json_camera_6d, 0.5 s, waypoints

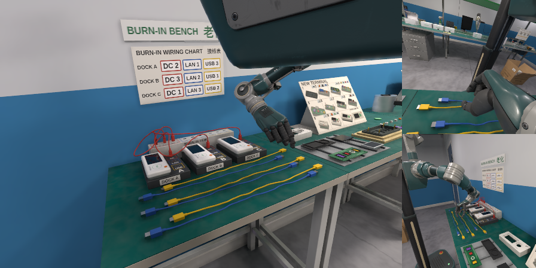R 278 29 594, 50 85 14, 4 14 -99, 12, tips 15 28 125, 15 67 125, 6 43 74, -10 40 66, -22 39 60. Base. Camera 345, -7 -95 -31
{"arm": {"position": [0.278, 0.029, 0.594], "rotation": [0.863, -0.504, -0.038, 0.036, 0.137, -0.990], "gripper": 0.012, "thumb": [0.015, 0.028, 0.125], "index": [0.015, 0.067, 0.125], "middle": [0.006, 0.043, 0.074], "ring": [-0.010, 0.040, 0.066], "little": [-0.022, 0.039, 0.060]}, "base": [0.000, 0.000, 0.000]}

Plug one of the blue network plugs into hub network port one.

{"arm": {"position": [0.316, 0.090, 0.574], "rotation": [0.597, -0.801, 0.048, 0.416, 0.259, -0.872], "gripper": 0.011, "thumb": [0.015, 0.029, 0.124], "index": [0.014, 0.066, 0.126], "middle": [0.007, 0.043, 0.073], "ring": [-0.010, 0.040, 0.065], "little": [-0.021, 0.039, 0.060]}, "base": [0.000, 0.000, -0.001]}
